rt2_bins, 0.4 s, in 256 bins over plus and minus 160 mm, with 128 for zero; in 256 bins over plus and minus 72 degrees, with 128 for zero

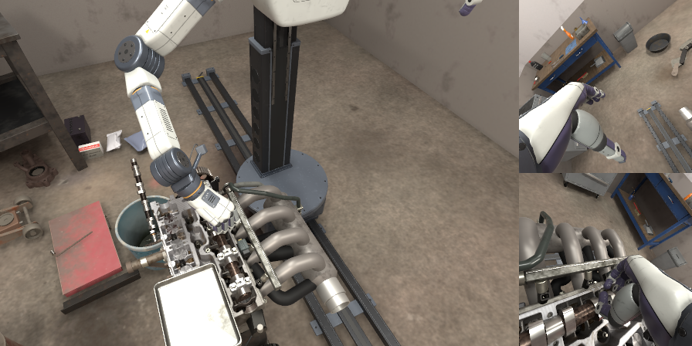R 434 -440 738, 0 0 -100, 75 66 0, 0, tips 20 35 107, 18 57 109, 6 43 74, -10 40 66, -21 39 59. L 623 -12 1259, 0 0 -100, -100 0 0, 96, tips 15 12 123, 21 -106 124, 4 -106 125, -13 -107 122, -28 -104 102. Base. Camera 921 -562 1474, -61 29 -74, 44 90 -1

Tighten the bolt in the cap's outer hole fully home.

0 127 128 128 128 128 89 255 130 132 124 130 124 125 128 128 125 128 128 126 129 128 127 128 128 128 128 128 128 0 128 128 128 128 128 128 128 128 128 128 128 128 128 128 128 128 128 128
